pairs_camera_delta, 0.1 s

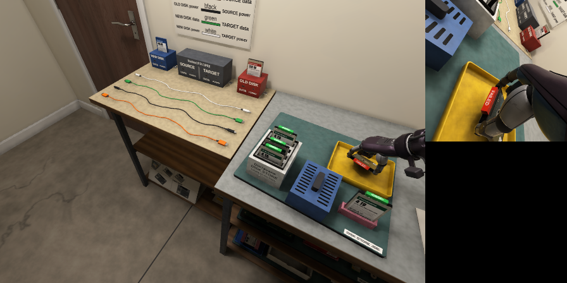R 441 63 612, 11 63 77, -59 -58 56, 44, tips 14 1 105, 13 78 106, 6 38 53, -9 36 47, -18 35 43. Base. Camera 552, 0 -70 -72

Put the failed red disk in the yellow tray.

position x=-9 y=+19 z=+11 rotation rx=-2.0 ry=-2.2 rz=+2.1 grip=-15 thumb thumb_x=+1 thumb_y=+23 thumb_z=-1 index index_x=+1 index_y=-23 index_z=-1 middle middle_x=+0 middle_y=+0 middle_z=+0 ring ring_x=+0 ring_y=+0 ring_z=+0 little little_x=+0 little_y=+0 little_z=+0 | base forward=+0 left=+0 turn_left=+0.0
